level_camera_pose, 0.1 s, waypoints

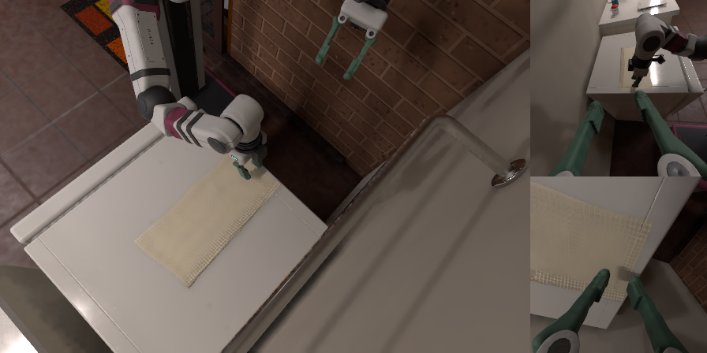R 66 772 299, 17 98 -14, 64 0 77, 29. L 217 531 441, -38 61 -69, -88 0 48, 50. Camera 1669, 12 93 33, 99 -13 0
R516693325517598486564500577029 L554633360462561431412500548050

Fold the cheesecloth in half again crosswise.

R517693325517598486564500577029
